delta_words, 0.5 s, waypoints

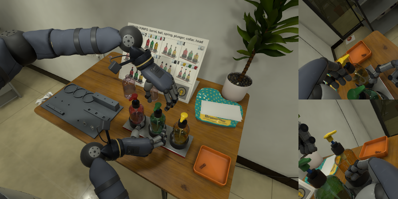R 5 517 343, 41 35 84, 90 0 -44, 73, tips 15 3 124, 24 90 126, 7 91 125, -10 40 66, -21 39 60. L 25 414 380, 0 100 0, -87 0 50, 52, tips 15 -14 125, 21 -80 125, 4 -80 125, -13 -81 122, -27 -82 109. Base. Camera 604, -1 72 69, 100 1 0

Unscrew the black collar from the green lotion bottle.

R right 19 down 5 away 32 cw 4 open 1t500500500i500500500m500500500r500500499l500501500 L left 1 down 52 tipaway 0 open 1t500500500i500500500m500500500r500500500l500500500 B500500500
